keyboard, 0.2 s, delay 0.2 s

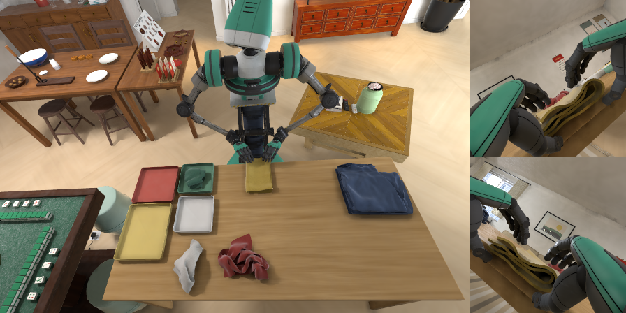R -11 1088 809, 38 56 -74, 25 -83 -50, 56, tips 15 11 124, 21 83 125, 4 83 125, -13 83 121, -27 85 109. L 83 1088 809, -40 56 -73, 27 83 49, 56, tips 15 -11 124, 21 -82 125, 4 -82 125, -12 -83 121, -28 -85 109. Base. Camera 1108, -7 79 61, 100 9 0

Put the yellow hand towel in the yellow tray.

R> d1 s3 x1 L> s3
